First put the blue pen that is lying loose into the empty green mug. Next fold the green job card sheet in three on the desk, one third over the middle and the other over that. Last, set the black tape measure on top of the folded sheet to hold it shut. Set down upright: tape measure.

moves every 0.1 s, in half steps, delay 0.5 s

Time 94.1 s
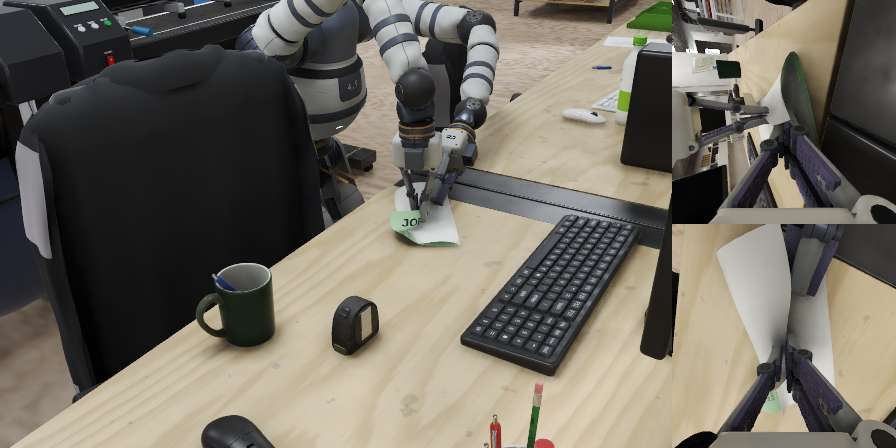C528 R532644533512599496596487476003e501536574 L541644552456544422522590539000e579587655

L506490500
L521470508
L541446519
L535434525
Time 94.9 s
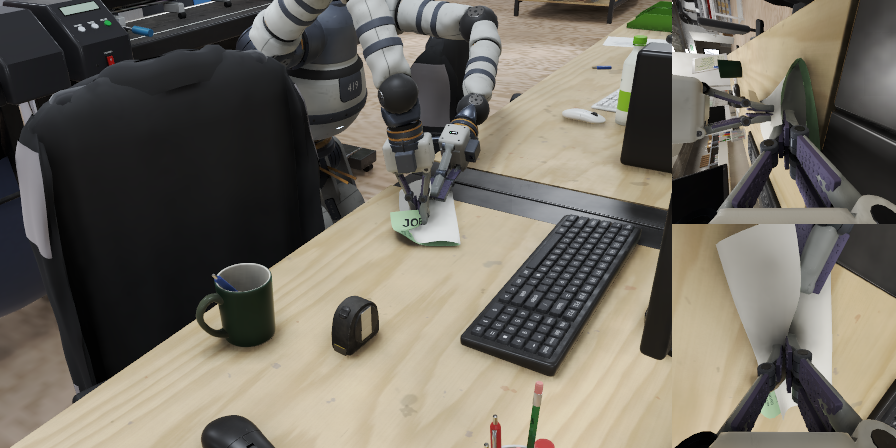C528 R533644533518598495595482475002e500536573 L543641553456545422522589539000e580585655

L452542487
L496564487
L519570488
L520562490
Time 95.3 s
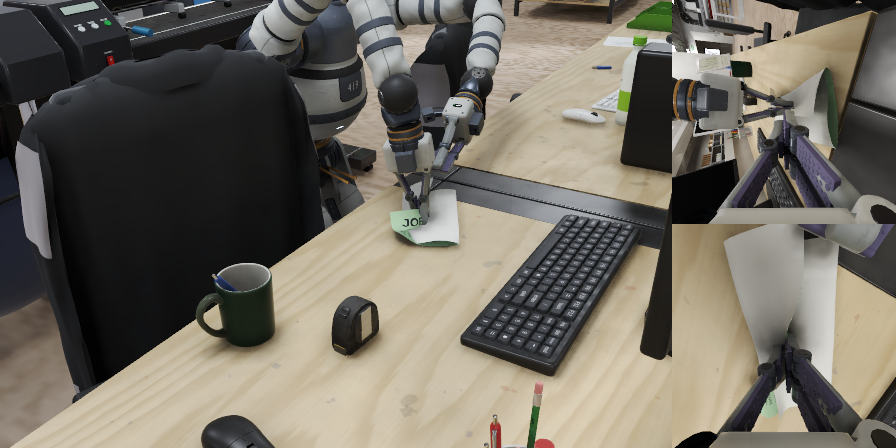C528 R533644533518598495595482475002e499536573 L542628556456545422522589539000e583573660

L515552493
L509538495
hold
hold
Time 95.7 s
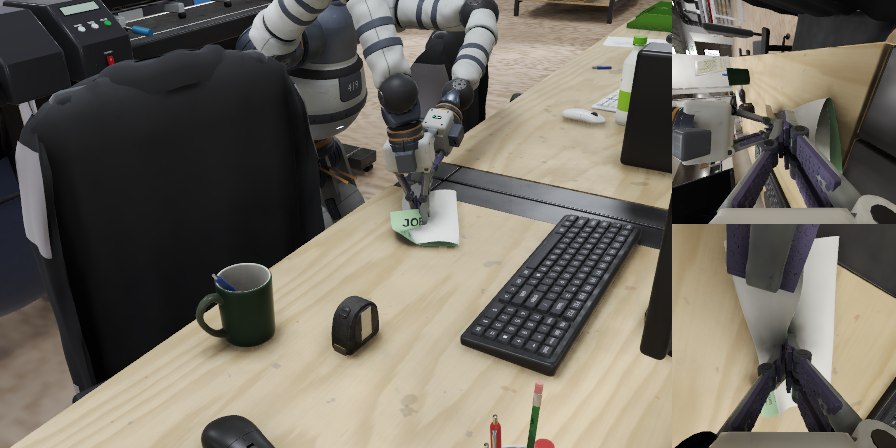C528 R533644533518598495595482475002e499536573 L535637554456545422522589539000e580581656

L503510497
hold
R502516501502498499538
R504516501
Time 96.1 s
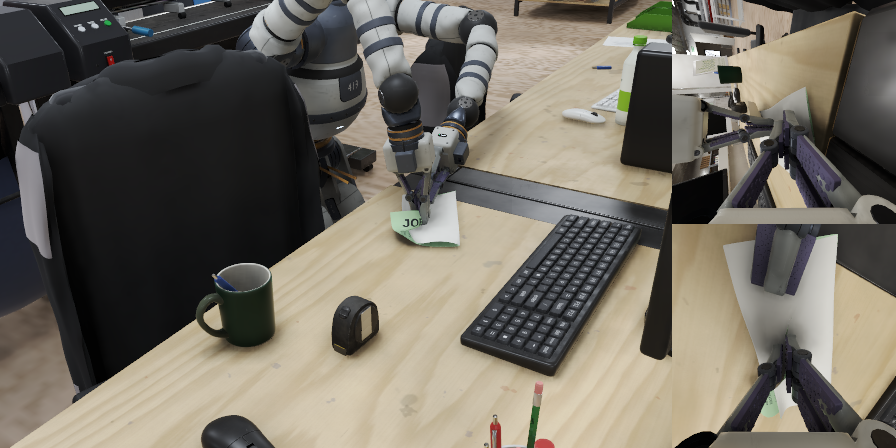C528 R533644533518598494595482475002e500536573 L537644553455544422522590539000e580587655

R509512502
R516504499
R518494499504498501500
R512468492504490507500
R507432481505480515497
R503412474502472522500
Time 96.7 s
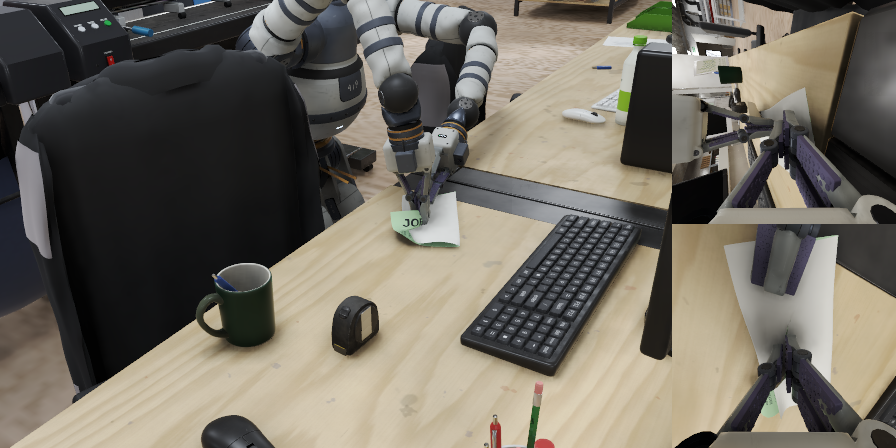C528 R533643533518598494595482475004e500536573 L537644553455544422522590539000e580588656

R498414473503470524500
R497446482503480516500
R499476490
hold
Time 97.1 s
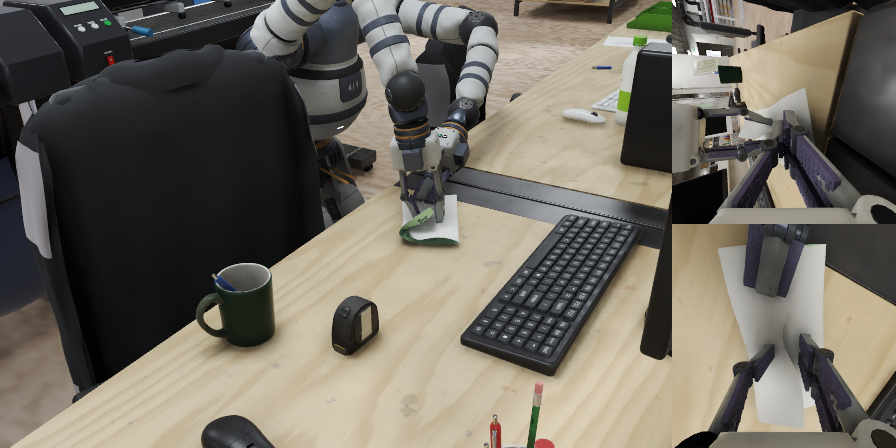C528 R536639532515599496596484479039e502535576 L537644553455544422522590539000e580588656

R499504498501500502500
hold
hold
hold
